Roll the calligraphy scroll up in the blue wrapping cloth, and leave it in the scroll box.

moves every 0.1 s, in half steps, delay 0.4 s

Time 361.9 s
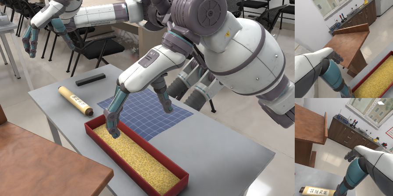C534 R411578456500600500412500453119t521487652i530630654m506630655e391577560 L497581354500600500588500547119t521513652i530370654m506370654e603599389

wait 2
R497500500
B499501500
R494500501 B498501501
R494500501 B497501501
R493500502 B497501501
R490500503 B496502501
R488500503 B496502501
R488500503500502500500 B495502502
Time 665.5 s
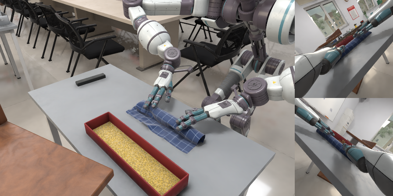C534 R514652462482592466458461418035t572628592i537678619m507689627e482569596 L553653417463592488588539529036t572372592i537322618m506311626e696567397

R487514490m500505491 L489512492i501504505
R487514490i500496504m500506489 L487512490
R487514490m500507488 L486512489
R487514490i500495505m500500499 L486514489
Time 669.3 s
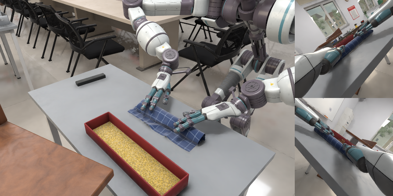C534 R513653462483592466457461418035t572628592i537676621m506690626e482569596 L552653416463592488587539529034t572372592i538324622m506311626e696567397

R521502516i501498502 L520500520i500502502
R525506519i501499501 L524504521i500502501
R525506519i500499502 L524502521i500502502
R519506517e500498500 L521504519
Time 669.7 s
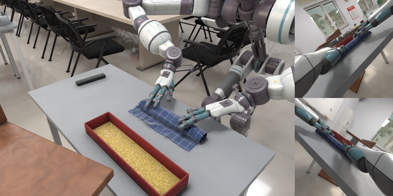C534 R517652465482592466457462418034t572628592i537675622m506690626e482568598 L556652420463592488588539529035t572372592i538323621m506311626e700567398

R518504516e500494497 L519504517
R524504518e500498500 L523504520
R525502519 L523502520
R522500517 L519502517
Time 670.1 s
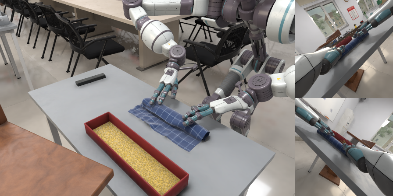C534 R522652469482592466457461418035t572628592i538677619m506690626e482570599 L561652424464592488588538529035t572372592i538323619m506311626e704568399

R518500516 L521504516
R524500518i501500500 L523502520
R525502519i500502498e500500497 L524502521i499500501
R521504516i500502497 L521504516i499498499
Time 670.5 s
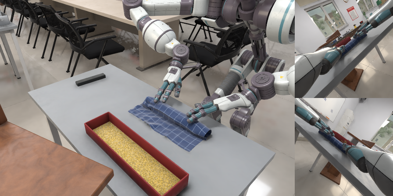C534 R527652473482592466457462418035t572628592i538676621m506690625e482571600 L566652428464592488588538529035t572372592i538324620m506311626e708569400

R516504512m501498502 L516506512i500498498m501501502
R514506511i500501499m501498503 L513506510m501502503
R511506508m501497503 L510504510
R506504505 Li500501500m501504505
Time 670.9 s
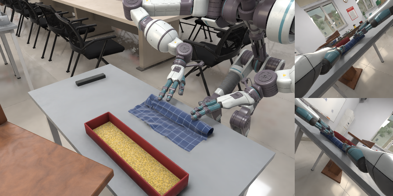C534 R532652477482592466457462418035t572628592i538676621m506691624e482571601 L570652432464592488588538529035t572372592i538324621m506309624e712570402

Rm501496505 L500504500m500505506
Li500501500
Rm500496505 Li501495494m500505506
Rm500496504 Lm500506507
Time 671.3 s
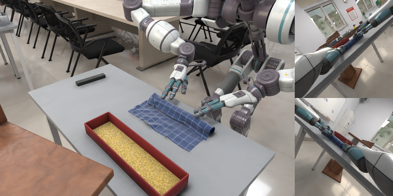C534 R534653480482592466457462418036t572628592i538677619m506691624e482573601 L573653434463592487588539529035t572372592i537325623m506308623e714571402

Rm500495505
Li500496495m500506507
Rm499495506 Li500501500m500506507
Lm500507507
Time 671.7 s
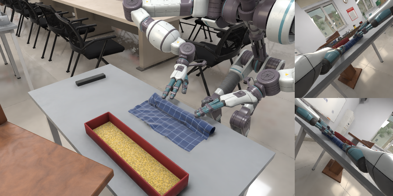C534 R534653480482592466457461418036t572628592i538677620m507691624e482573601 L573653434463592487587539529034t572372592i537327625m506308623e714571402

Rm499495506 Li500501500m500507507
Li500494492m500507507
Lm500507508
Lm501507508
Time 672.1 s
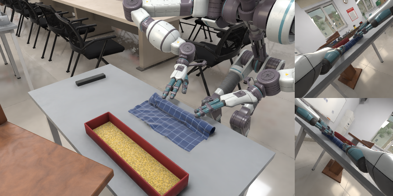C534 R534652480482592466457461418036t572628592i538677620m507690625e482573601 L573653434463592487587539529033t572372592i537328626m506309624e714571402

hold
hold
Rm500497503 Li500501500
Rm500498502 Li501497495
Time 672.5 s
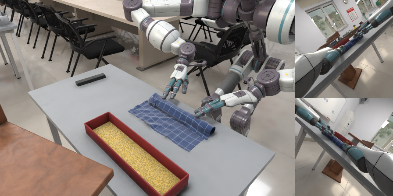C534 R534653480482592466457461418035t572628592i538677620m506689627e482573601 L573652434463592487587539529033t572372592i537327625m506310625e714571403

hold
Rm500501499 Lm500506506
Rm500502497
Rm500503497
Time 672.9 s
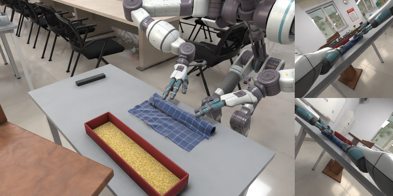C534 R534653480482592466457462418034t572628592i538677620m506688628e482573601 L573653434462592487587540529033t572372592i537327625m507310626e714571403

Li500501500m499505506
Rm500501499 Li500496495
Lm499505506
hold
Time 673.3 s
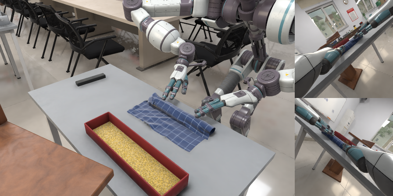C534 R534653480483593467457462418034t572628592i538677620m506688627e482573601 L573653434462592487587540529033t572372592i537326624m507311626e714571403

Li500501500
Li500501500
Li500501500
Li501494492m500505505
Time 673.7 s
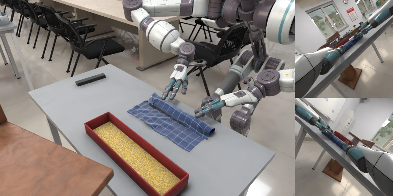C534 R534653480483593467457463418035t572628592i538677620m506690626e482573601 L573653434463592487587540529034t572372592i537326623m506311626e714571403

hold
hold
Lm500504504
hold
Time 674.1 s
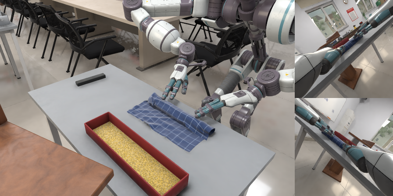C534 R534653480483593467457463418035t572628592i538677620m506690626e482573601 L573653434463592487587540529032t572372592i537330628m506311627e714571403

Li500501500m499503504
Li500497495m499503503
Lm499503503
Li501494493
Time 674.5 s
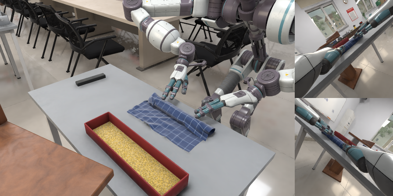C534 R534653480483593467457463418035t572628592i538677620m506690626e482573601 L573653434463592487587539529033t572372592i537326624m507312627e714571403

Lm500502503
hold
Li500501500m500502502
Li500501500
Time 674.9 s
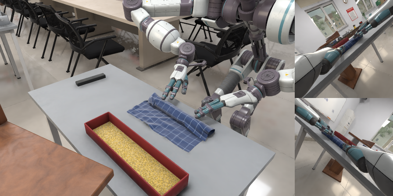C534 R534653480483593467457463418035t572628592i538677620m506690626e482573601 L573653434463592487588539529033t572372592i537326624m506312627e714571402

Li500501500
Li501495493m500501502
L500502500
hold
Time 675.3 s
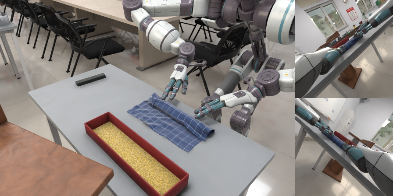C534 R534653480483593467457463418035t572628592i538677620m506690626e482573601 L573653434463592487588539529033t572372592i537327625m506311627e714571402

Lm500502501
Li500496495m500501500
Lm500501501
Li500501500
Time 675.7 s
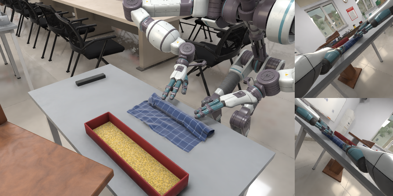C534 R534653480483593467457463418035t572628592i538677620m506690625e482573601 L573653434464592488588538529033t572372592i537327625m506311627e714571402

Li500501500m499501501
Li500496495
hold
hold
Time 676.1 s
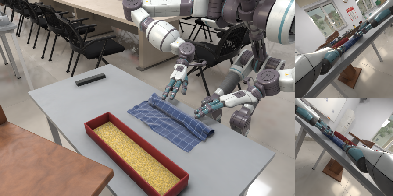C534 R534653480483593467457463418035t572628592i538677620m506690625e482573601 L573653434464592488588538529033t572372592i537327625m506311626e714571402

R505498504 L505500504m500501501
R508496509 L510498507i500501500
R512498511 L513498510m501500500
R513500510e500498497 L512500511i501496495m500499499
